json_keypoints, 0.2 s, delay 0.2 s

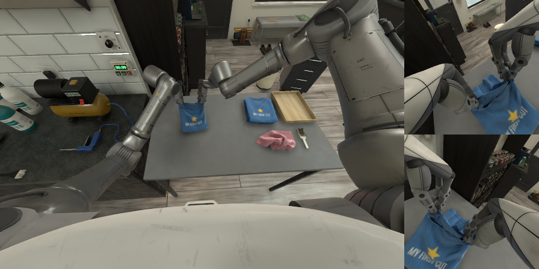R 699 -27 142, -17 20 -97, 95 28 -11, 0, tips 17 41 135, 27 53 135, 7 55 136, -11 51 131. L 691 81 144, -14 -21 -97, -98 14 11, 0, tips 17 -41 135, 18 -55 136, 7 -55 135, -11 -52 132. Base. Camera 127 -4 680, 54 -3 -84, -5 -100 0
{"right": {"points": [719.8, -50.7, 257.9, 689.6, -29.9, 143.2, 708.7, -24.3, 140.9], "thumb": [16.8, 40.8, 135.1], "index": [26.6, 53.1, 135.4], "middle": [7.4, 55.0, 135.6], "ring": [-11.5, 51.3, 131.2]}, "left": {"points": [707.6, 106.9, 260.0, 681.1, 82.7, 145.0, 700.8, 80.0, 142.8], "thumb": [16.9, -41.2, 134.9], "index": [18.5, -55.4, 135.7], "middle": [7.3, -55.2, 135.4], "ring": [-11.3, -51.7, 131.7]}, "base": [0.0, 0.0, 0.000]}

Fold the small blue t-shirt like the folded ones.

{"right": {"points": [771.2, -46.0, 208.6, 735.6, -26.3, 95.2, 754.5, -20.8, 92.0], "thumb": [19.9, 66.8, 124.0], "index": [21.3, 39.1, 129.2], "middle": [6.0, 47.5, 131.7]}, "left": {"points": [756.3, 111.4, 208.8, 724.4, 86.6, 95.4, 743.9, 84.0, 92.2], "thumb": [19.9, -67.9, 124.0], "index": [21.4, -38.1, 128.8], "middle": [6.0, -48.1, 131.9], "ring": [-11.3, -52.5, 131.6]}, "base": [-0.2, 0.0, 0.000]}
